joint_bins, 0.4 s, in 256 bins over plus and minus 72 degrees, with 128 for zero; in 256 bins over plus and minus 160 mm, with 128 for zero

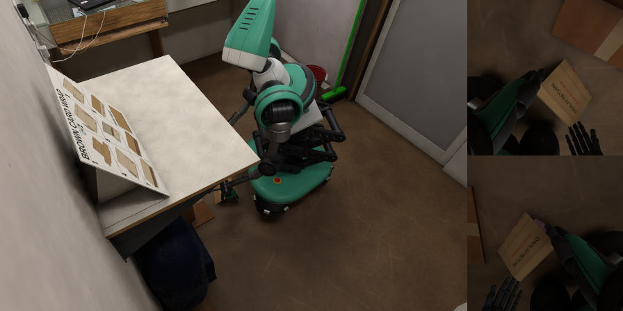R joints 29 9 -24 51 45 -54 87, 362 -69 148, -9 89 -46, -16 -46 -87, 30, tips 56 104 74, 27 143 97, 4 153 102, -17 145 98, -40 123 85. L joints 30 9 -25 51 45 -54 88, 368 69 150, -9 -88 -46, 16 -47 87, 30, tips 55 -104 74, 26 -143 96, 4 -153 102, -17 -145 98, -40 -123 85. Torso joints 5. Base. Camera 445 1115 1694, -7 -64 -77, -99 12 -1

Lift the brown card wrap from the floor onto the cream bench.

131 123 127 120 126 132 128 78 128 128 128 128 128 128 128 128 128 128 128 128 128 128 128 131 123 127 118 127 133 126 79 128 128 128 128 128 128 128 128 128 128 128 128 128 128 128 128 128 128 128
